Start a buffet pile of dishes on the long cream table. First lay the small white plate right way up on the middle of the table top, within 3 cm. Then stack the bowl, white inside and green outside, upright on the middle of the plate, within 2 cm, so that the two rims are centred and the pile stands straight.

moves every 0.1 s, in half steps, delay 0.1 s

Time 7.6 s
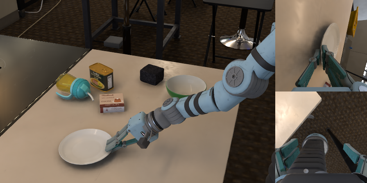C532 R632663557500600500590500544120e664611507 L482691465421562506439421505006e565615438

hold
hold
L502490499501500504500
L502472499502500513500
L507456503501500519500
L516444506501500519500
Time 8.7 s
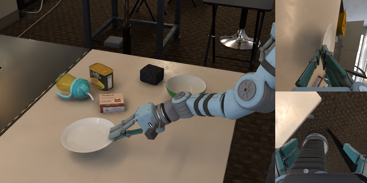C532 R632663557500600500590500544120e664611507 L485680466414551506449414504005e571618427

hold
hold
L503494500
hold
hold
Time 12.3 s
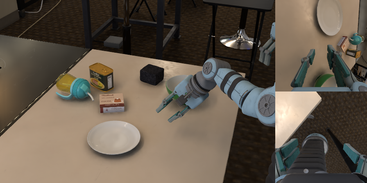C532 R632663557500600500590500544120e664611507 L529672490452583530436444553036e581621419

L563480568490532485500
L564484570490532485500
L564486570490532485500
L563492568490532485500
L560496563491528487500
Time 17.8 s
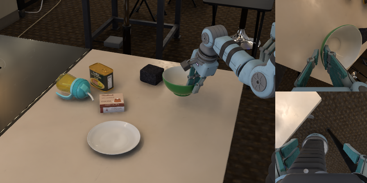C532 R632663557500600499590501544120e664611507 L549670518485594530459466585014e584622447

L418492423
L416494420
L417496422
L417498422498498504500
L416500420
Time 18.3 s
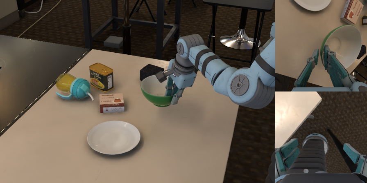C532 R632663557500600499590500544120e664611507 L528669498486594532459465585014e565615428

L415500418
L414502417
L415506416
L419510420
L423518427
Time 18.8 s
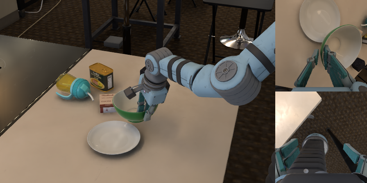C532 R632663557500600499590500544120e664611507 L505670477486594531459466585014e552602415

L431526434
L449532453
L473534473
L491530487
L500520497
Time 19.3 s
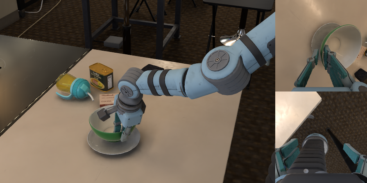C532 R632663557500600500590500544120e664611507 L490677462486594531459466585014e548599420

hold
L504500502
hold
L503498500503500500500
hold
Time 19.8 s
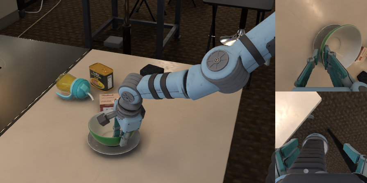C532 R632663557500600500590500544120e664611507 L490680462485594530459466585014e549600422

hold
L501500502500500500518
hold
hold
hold
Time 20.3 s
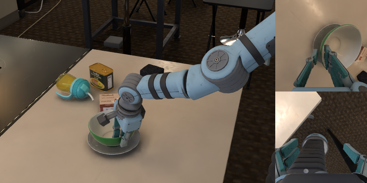C532 R632663557500600500590500544120e664611507 L490680462485594530459466585025e549600423

L500494497
L502466489
L508436480
L513416474
L515406472
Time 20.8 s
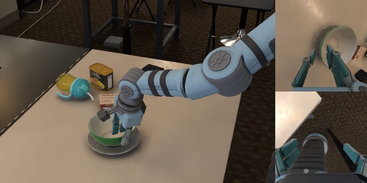C532 R632663557500600499590500544120e664611507 L490673460484594530459466585032e548597414

L517416476
L516434481
L510462490
hold
hold
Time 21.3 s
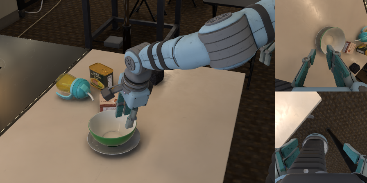C532 R632663557500600499590500544120e664611507 L494655455484594530459465585032e541572400

hold
hold
L502498499
hold
hold
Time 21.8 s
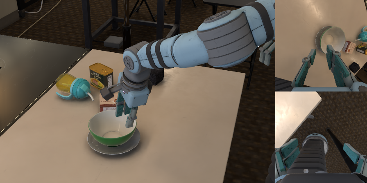C532 R632663557500600500590500544120e664611507 L494654454485594531459466585032e541572400

hold
hold
hold
hold
hold
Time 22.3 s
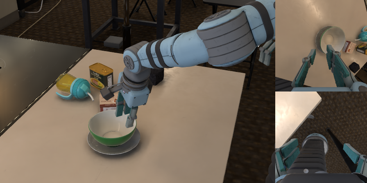C532 R632663557500600500590500544120e664611507 L494654455485594530459466585032e541572400

hold
hold
hold
hold
hold
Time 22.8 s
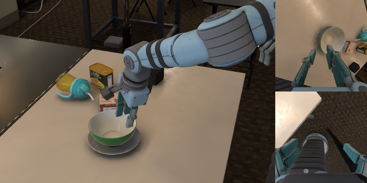C532 R632663557500600500590500544120e664611507 L494654454485594531459466585032e541572400

done
